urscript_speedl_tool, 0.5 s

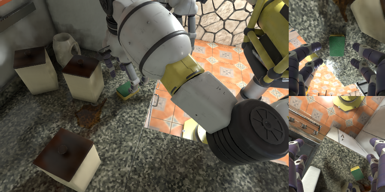R 174 470 747, 0 100 0, 27 0 -96, 202, tips 29 -117 235, 29 116 235, -29 116 235, -29 -116 235. L -43 534 535, 6 100 6, -70 0 72, 96, tips 29 61 235, 29 -61 235, -29 -60 235, -29 60 235. Camera 1538, 5 78 63, 100 -6 0

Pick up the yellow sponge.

speedl(in_tool([0.000, 0.000, 0.000, 0.00, 0.00, 0.00]), a=5) # right
rq_move(0) # right
set_thumb([0.000, 0.000, 0.000]) # right
set_index([0.000, 0.000, 0.000]) # right
set_middle([0.000, 0.000, 0.000]) # right
set_ring([0.000, 0.000, 0.000]) # right
speedl(in_tool([-0.006, -0.004, 0.015, 0.00, 0.00, 0.00]), a=5) # left
rq_move(150) # left
set_thumb([0.000, -0.016, 0.000]) # left
set_index([0.000, 0.018, -0.001]) # left
set_middle([0.000, 0.018, -0.001]) # left
set_ring([0.000, -0.019, -0.001]) # left
